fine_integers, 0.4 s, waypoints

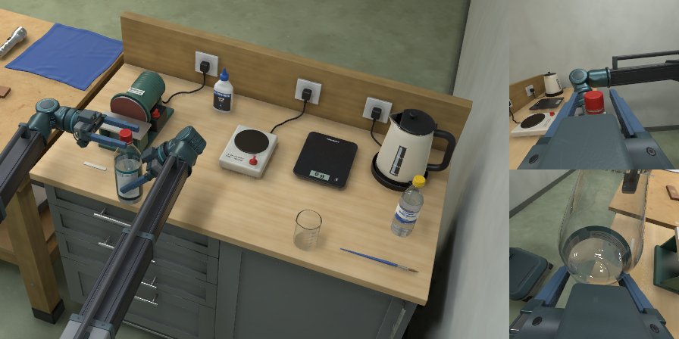R 847 64 104, -22 71 -67, 95 30 0, 75. L 849 50 268, 0 -100 2, -100 0 0, 60. Camera -232 -585 1397, 69 18 -71, 33 -94 8
84725,6432,10385,-14120,-19259,-6319,7498,84861,5029,26795,11893,-11934,12157,5951

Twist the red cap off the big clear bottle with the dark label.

84693,6419,10406,-13623,-19528,-6091,6499,84719,4991,26834,11437,-12256,11800,5951
